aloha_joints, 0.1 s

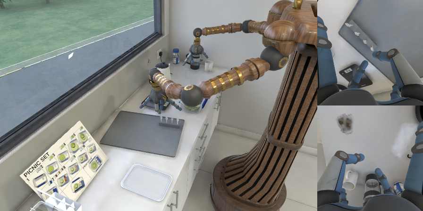R joints 67 77 -97 82 80 -81 49, 695 -539 168, -1 2 -100, 85 -53 -2, 53, tips 0 -37 179, 146 0 158, 0 36 179, -146 0 157. L joints 46 73 -98 88 79 -81 -36, 708 243 134, -8 -8 -99, -19 98 -6, 26, tips 0 23 179, 145 0 159, 0 -22 179, -143 0 160. Torso joints 502. Base. Camera 151 1445 1102, 35 -74 -57, -91 -42 -2
[0.809, 1.269, -1.714, 1.531, 1.383, -1.420, -0.637, 0.13, 0.000, 0.023, 0.179, 0.145, 0.000, 0.159, 0.000, -0.022, 0.179, -0.143, 0.000, 0.160, 1.161, 1.351, -1.700, 1.430, 1.388, -1.417, 0.857, 0.27, 0.000, -0.037, 0.179, 0.146, 0.000, 0.158, 0.000, 0.036, 0.179, -0.146, 0.000, 0.157, 0.502, 0.000, 0.000, 0.000]

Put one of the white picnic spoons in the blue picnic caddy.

[0.814, 1.266, -1.717, 1.535, 1.377, -1.415, -0.637, 0.13, 0.000, 0.023, 0.179, 0.146, 0.000, 0.158, 0.000, -0.022, 0.179, -0.147, 0.000, 0.156, 1.161, 1.351, -1.700, 1.430, 1.388, -1.417, 0.857, 0.27, 0.000, -0.037, 0.179, 0.146, 0.000, 0.158, 0.000, 0.036, 0.179, -0.146, 0.000, 0.157, 0.502, 0.000, 0.000, 0.000]
